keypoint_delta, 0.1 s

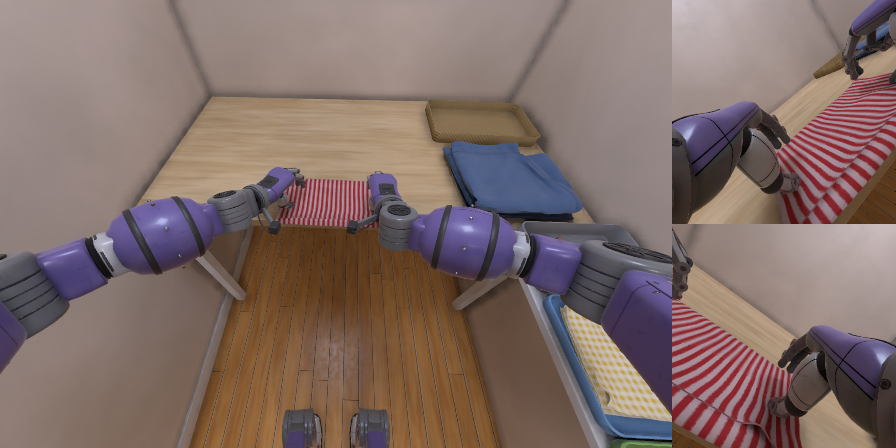R 101 484 438, 1 88 48, 1 -48 88, 46, tips 15 17 124, 24 77 125, 6 77 125, -10 41 66. L -112 485 450, 20 88 43, -37 47 -80, 45, tips 15 -17 124, 24 -77 126, 7 -77 125, -10 -40 66. Base. Head 0 54. Camera 1314, 0 81 58, 100 0 0

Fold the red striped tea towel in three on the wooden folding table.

R500507490500506488500494512t500487500i500500500m501500499r500500500 L499505490496505490504495509t502511500i499499500r500501500 B500500500 E500500
